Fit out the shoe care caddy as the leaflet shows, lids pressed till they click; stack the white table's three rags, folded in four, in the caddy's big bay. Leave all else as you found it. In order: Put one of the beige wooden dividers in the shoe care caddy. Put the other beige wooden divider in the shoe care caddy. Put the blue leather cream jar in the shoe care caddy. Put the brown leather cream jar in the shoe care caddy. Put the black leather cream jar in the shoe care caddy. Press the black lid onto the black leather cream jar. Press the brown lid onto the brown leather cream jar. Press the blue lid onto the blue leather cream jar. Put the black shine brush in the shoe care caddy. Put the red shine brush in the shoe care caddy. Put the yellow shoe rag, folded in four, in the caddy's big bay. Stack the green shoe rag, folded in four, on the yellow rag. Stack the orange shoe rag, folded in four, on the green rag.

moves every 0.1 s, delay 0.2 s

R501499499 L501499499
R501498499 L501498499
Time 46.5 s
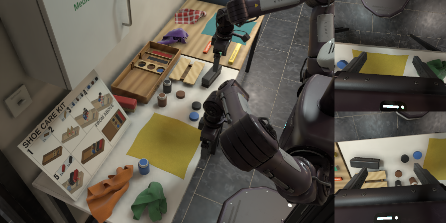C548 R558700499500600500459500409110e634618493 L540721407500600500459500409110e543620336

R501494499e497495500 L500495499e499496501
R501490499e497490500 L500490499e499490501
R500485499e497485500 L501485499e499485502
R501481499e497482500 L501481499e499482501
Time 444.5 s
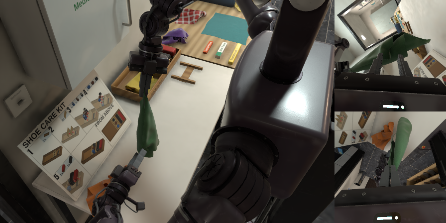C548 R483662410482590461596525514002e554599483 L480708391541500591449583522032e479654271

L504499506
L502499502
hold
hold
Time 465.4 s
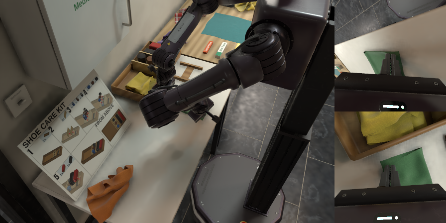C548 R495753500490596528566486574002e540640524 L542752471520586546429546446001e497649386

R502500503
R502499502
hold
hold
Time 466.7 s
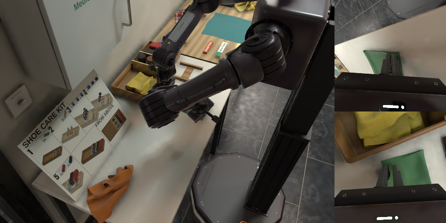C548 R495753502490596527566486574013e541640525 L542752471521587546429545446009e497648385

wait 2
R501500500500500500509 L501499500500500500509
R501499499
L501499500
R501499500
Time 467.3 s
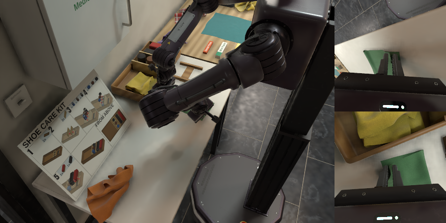C548 R495753501490596528566486574010e541640525 L542752471521587546429545446009e497648385

hold
hold
hold
hold
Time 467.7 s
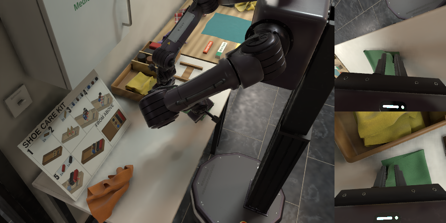C548 R495753501490596528566486574019e541640525 L542752471521587546429546446018e497648385

hold
R501499500500500500504 L501499500500500500505
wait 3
R501499501500500500504
R501499501500500500497 L501500500500500500497
hold
hold
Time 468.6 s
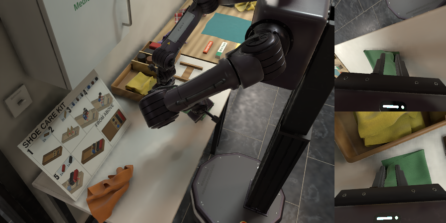C548 R495753501490596528566485574023e541640525 L542752471521587546429546446023e497648385

hold
hold
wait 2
R501500498
R499500495 L500499497
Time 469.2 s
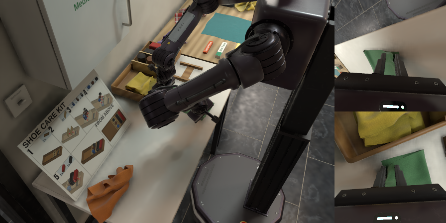C548 R495753501490596528566485574020e541640525 L542752471521586546430546446020e497648385

R497499492500500500505 L499499494500500501504
R495498488 L498499492
R495498486500500500503 L498499491
R495497487 L498497492
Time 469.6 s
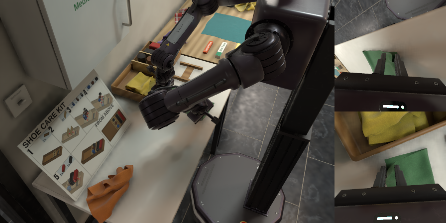C548 R493753499490596528566485574020e540641522 L542752469520587546429545446020e497648383

R495495489500500501504 L498495492
R496491490 L498492493
R497488491500500500504e496493491 L498488494
R498487492 L498487494
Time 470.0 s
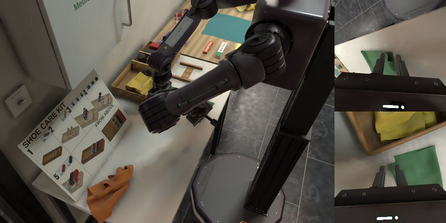C548 R491752493490596528566486574023e539641517 L540751465520587546429545446024e498646379

R498486493 L499487494500500500503
R498488493 L499488495
R499490494 L499490497
R500494497 L500494498
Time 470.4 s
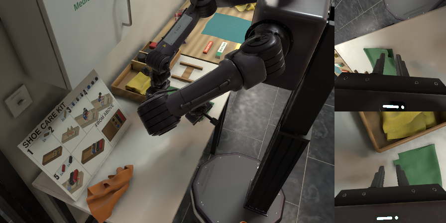C548 R489746489490596528566485574027e538638514 L539745462520587546429545446024e498642375

R501497499500500500504
L501499500
hold
hold
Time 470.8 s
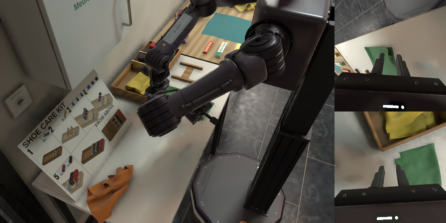C548 R488744488490596528566485574027e537637513 L538743461520587546429545446027e498640372

R501499501500500500497
hold
hold
hold
R502499501499500501500 L501499501
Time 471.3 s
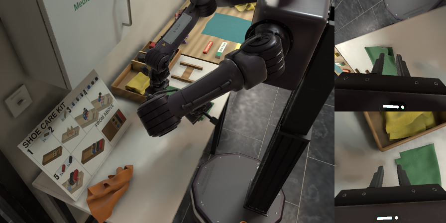C548 R488744488490596528566485574027e537637513 L538743461520587546429545446027e498640372

R503499502499501501500 L500499502500501500500
R504497505498505500500 L498498503500503501500
R506496508497508500500 L495497505499505503504
R508495511496511500500 L492496507499507504500
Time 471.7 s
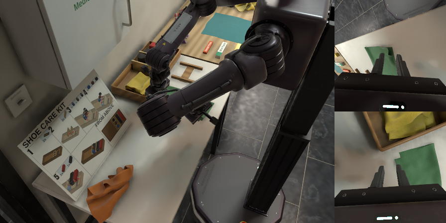C548 R489744488490596527566486574028e537637515 L538743461521586546429545446027e498640372

R509494513495513500500 L491495508499509504500
R509494514495514500500 L491495508499510503500
R509494513494514500504 L490495508499509504505
R510493513494514500500 L490495508499509504500
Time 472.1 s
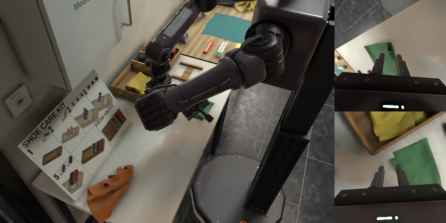C548 R491742492494597523577490563028e539636522 L535741464521588543421541454027e496638376

R509493513495513500500 L491495508499509504497
R509494513495513500500 L491494508499509504500
R509494513494514500505 L490495507499509504500
R509494513494514499500 L490495508499509504500
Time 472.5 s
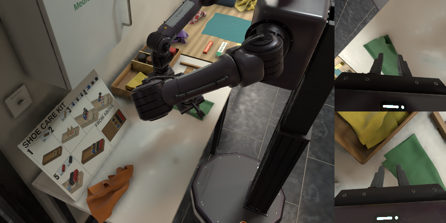C548 R495739498498599515589495546028e542635533 L530739468522590539413536465032e493635382

R509495513495514499497 L490496510499510504500e495492519
R509497513495514500500 L488497512499510505500e495492523
R507500513495514500500 L487499513498511505500e495492523
R507502514494513500500 L486500515498512505500e496493525
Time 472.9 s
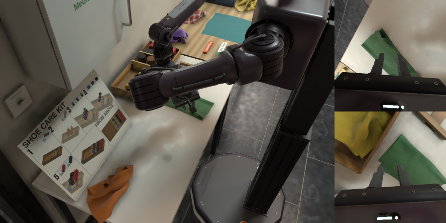C548 R498737504501600507597497526033e547635542 L525737471522591534407530478029e491632388

R506502514494513500500 L485501517499512505500
R507502514495514500500 L484501517499512505500
R506502513495514500500 L484501516499512505500
R506503513495514500500 L484501517499512506500
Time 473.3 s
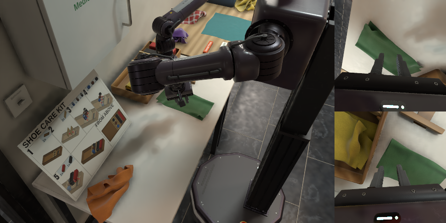C548 R501738510502600498600498505030e554637550 L518737478520594528403523494029e489629399

R506503513495513500500 L484502517499512506500
R506503513495513500500 L485502517499512505500
R505504512495513500500 L484504517499512505500e505496529
R503507509496511500500 L484507517499511505500
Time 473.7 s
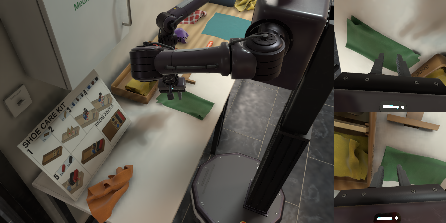C548 R503739516500600490599498483030e561639557 L510738486517596523402515513029e490627410

R503510507497509500500 L484511517499510505500
R501512504497507500500 L484514517499509504500
R500513501497505500500 L484515517500508504500
R500512500498504500500 L485514515500506503500
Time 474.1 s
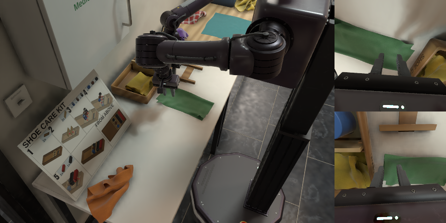C548 R504743521498599484594496467030e566641560 L503742494514597519405508530029e493627422

R501510500499504500500 L489511512500505503500
R501505500 L494506507500503502500e507510511
R501502499 L498502502500501501500e503509504
Re496498499 Le502506501
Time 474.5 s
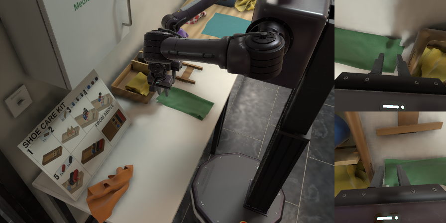C548 R504748522497598481591494460030e567644559 L496748501511598516408504540029e497632432

hold
L500499499
hold
hold
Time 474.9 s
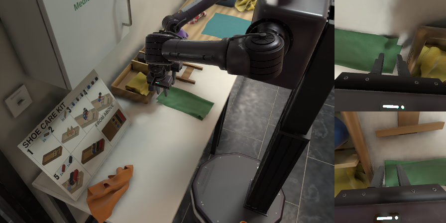C548 R504749522497598481591495459030e567644559 L496749502511598516409504541029e498634432

hold
L500499498
R500499498 L500499497
hold
R501499498
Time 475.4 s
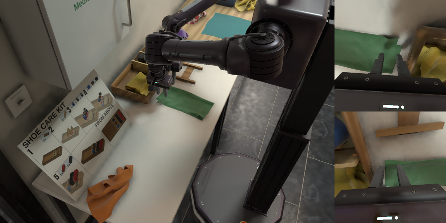C548 R504749522497598481591495460030e567644559 L496749502511598516409503540029e498634432

hold
hold
L501500499
R501501499 L501501499
R500505498 L500505498
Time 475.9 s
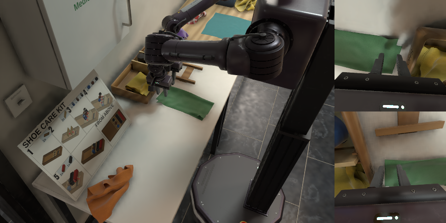C548 R504749521497598481591495460030e567644559 L495749502511598516409503540029e498634432

R500509497 L499509498
R500510497 L499510498
R500510497 L500510497
R500506498 L500506498
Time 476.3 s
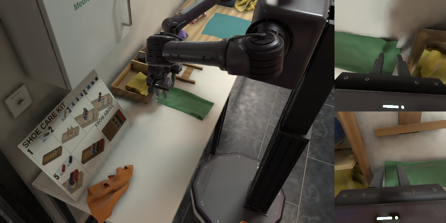C548 R504752521497598481591495460030e566645558 L495752502511598516409504540029e498636432

R501502498 L500502499
L501500499
hold
hold
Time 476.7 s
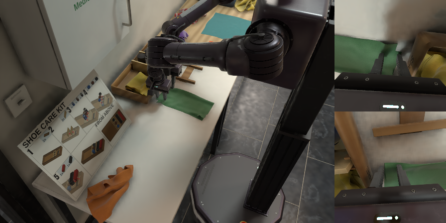C548 R504755520497598481591494460030e565647556 L495755502511598516409503540029e499638433

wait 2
R500501499 L500500499
R500502499 L500501499
R501502498
R501502498 L501500499
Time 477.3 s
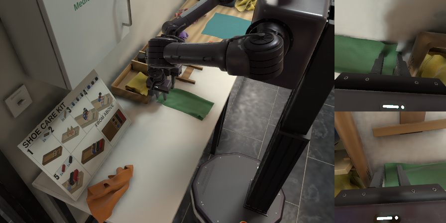C548 R504755520497598481591495460030e565647556 L495755502511598516409503540029e500638433

R501503498
R501503498 L501500499
L500501499
L500501499
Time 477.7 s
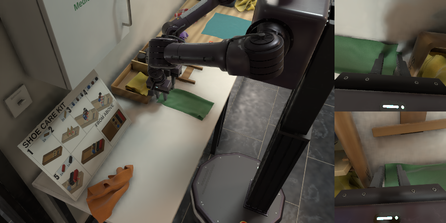C548 R504756520497598481591495460029e565648555 L495755502511598516409503540029e500638433

hold
R501503498500500500495 L501502499500500500495
hold
hold
R501502498 L500501499
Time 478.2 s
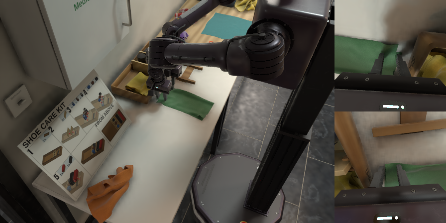C548 R504756520496598481591496459029e565648555 L495756502510598516409503540029e500639434

L501501498500500499497
R501503498499500500497
hold
R502502498 L501502498
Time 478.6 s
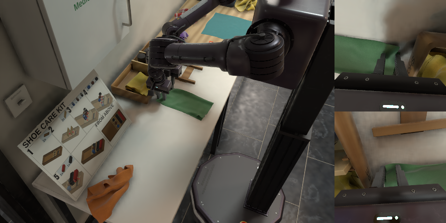C548 R504756520497598481591495459024e565648555 L495756502511598516409503540021e500639434

R503502498500500500495 L502502498500500500495
R504503497 L503502497
R505503497500500499495 L504502497500500500495
R506503497 L505502496
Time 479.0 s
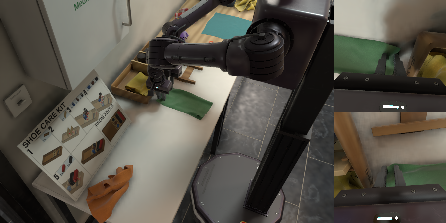C548 R504756520496598481591495459016e565648556 L495756502511598516409503540016e500639434

R506503497500500500496 L505501496500500500497
R507504497 L506502496
R507504497 L505502497500500499497
R507504497 L506501497
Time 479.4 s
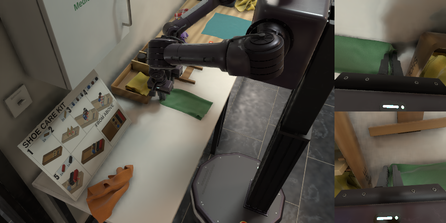C548 R505756519496598481591495459010e566648556 L496756501510598517409503540007e499638433

R506504498500500499497 L505502497
hold
hold
L502501498
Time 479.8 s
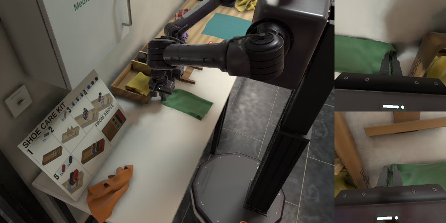C548 R506756519496598480591495459009e567648557 L498756501511598517409503540004e499639432

hold
L501501498
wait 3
R505503499501500500500 L501500498500500501500
R505500499501500501500 L501497498500500502500
